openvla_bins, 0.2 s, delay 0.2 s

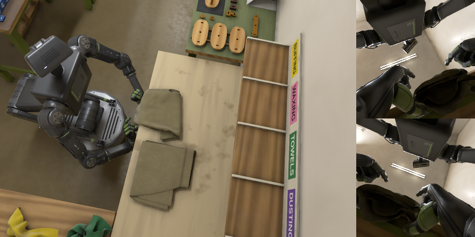R -235 20 1459, 64 -51 -58, -77 -36 -53, 57, tips 15 -2 124, 15 96 126, 7 43 74, -10 40 66, -21 39 60. L -215 -107 1505, 50 18 -84, 76 36 53, 57, tips 15 2 124, 15 -96 126, 6 -44 74, -10 -40 66, -21 -39 60. Base. Camera 2102, 7 -35 -94

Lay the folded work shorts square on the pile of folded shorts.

128 127 127 128 128 128 140 128 133 128 128 124 128 128 128 128 128 128 128 128 128 128 128 128 129 128 128 128 141 128 123 128 128 132 128 128 128 128 128 128 128 128 128 128 128 128 128
